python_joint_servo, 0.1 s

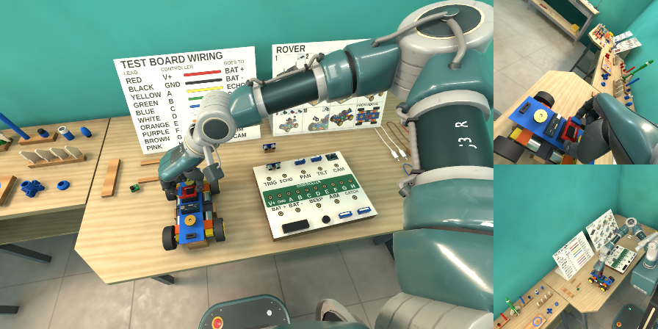R joints 103 28 -113 115 102 -35 -10, 397 88 901, -3 -3 -100, 0 100 -3, 23, tips 15 20 124, 15 72 125, 6 45 63, -10 43 56, -22 42 50. Torso joints 647. Base. Head -10 54. Camera 125 -13 1358, 57 -10 -81, -17 -99 0
arm.servo_j([1.796, 0.483, -1.977, 2.002, 1.774, -0.611, -0.181])
arm.gripper.move(0.023)
arm.move_thumb(0.015, 0.020, 0.124)
arm.move_index(0.015, 0.072, 0.125)
arm.move_middle(0.006, 0.045, 0.063)
arm.move_ring(-0.010, 0.043, 0.056)
arm.move_little(-0.022, 0.042, 0.050)
torso.move(0.647)
base.move(0.000, 0.000, 0.000)
head.move(-0.167, 0.950)

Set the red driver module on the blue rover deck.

arm.servo_j([1.789, 0.480, -1.992, 2.001, 1.763, -0.586, -0.186])
arm.gripper.move(0.008)
arm.move_thumb(0.016, 0.037, 0.121)
arm.move_index(0.017, 0.054, 0.121)
arm.move_middle(0.007, 0.045, 0.063)
arm.move_ring(-0.010, 0.044, 0.056)
arm.move_little(-0.021, 0.042, 0.050)
torso.move(0.645)
head.move(-0.169, 0.949)
